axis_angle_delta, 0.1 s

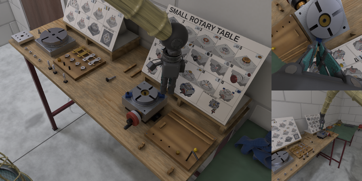R 766 -603 980, -1 0 -100, 78 62 0, 9. Base. Camera 181 -946 1650, 53 45 -71, 65 -76 0

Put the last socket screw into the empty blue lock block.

position: 0.0 -0.1 -0.2; gripper: 0.0
